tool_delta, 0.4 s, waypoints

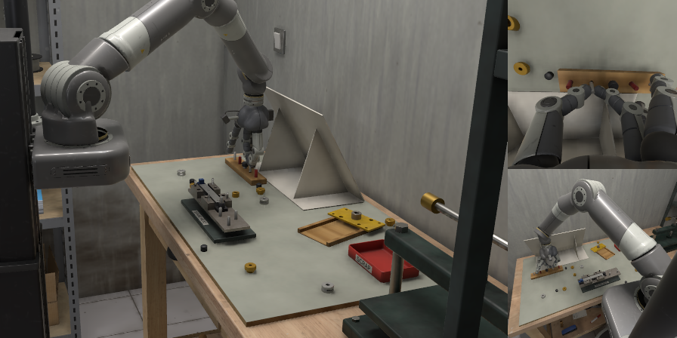R 8 635 1984, -2 100 4, -38 -5 93, 2, tips 0 -13 175, 30 106 171, 0 12 178, -30 95 175. Base. Camera 707, 1 32 95, 100 -3 0

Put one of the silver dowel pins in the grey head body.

R527502461500500500498t500511495i500492503m500483492r500499501 B500500500
